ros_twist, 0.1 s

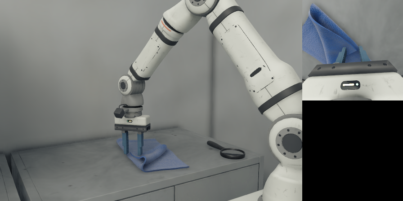R 558 155 26, -1 0 -100, 75 66 -1, 39. Camera -329 601 337, 86 -50 -14, -50 -86 -1

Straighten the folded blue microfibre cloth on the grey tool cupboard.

twist: {linear: {x: -0.021, y: -0.017, z: -0.001}, angular: {x: 0.00, y: 0.00, z: 0.00}}
gripper: {position: 0.035}
